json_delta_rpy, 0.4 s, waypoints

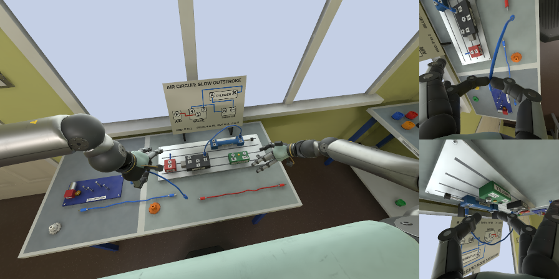R 554 -358 125, 47 57 -67, -77 64 0, 29, tips 0 -24 144, 23 103 129, 0 23 146, -23 100 131. L 452 153 289, 30 -12 -95, -88 35 -32, 0, tips 0 11 129, 23 -82 143, 0 -7 131, -23 -82 143. Base. Camera 129 -15 843, 61 -11 -79, -18 -98 0

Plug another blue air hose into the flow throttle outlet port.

{"right": {"position": {"x": 0.1, "y": -0.1, "z": -0.1}, "thumb": {"thumb_x": 0.0, "thumb_y": -0.1, "thumb_z": 0.0}, "index": {"index_x": 0.0, "index_y": -0.6, "index_z": 0.0}, "middle": {"middle_x": 0.0, "middle_y": 0.1, "middle_z": -0.1}, "ring": {"ring_x": 0.0, "ring_y": 3.3, "ring_z": -3.3}}, "left": {"position": {"x": 0.0, "y": 0.0, "z": 0.1}, "thumb": {"thumb_x": 0.0, "thumb_y": -3.4, "thumb_z": -2.1}, "index": {"index_x": 0.0, "index_y": 0.1, "index_z": 0.0}, "middle": {"middle_x": 0.0, "middle_y": 6.5, "middle_z": -4.1}, "ring": {"ring_x": 0.0, "ring_y": 0.3, "ring_z": 0.2}}, "base": {"forward": -0.1, "left": 0.1, "turn_left": 0.0}}
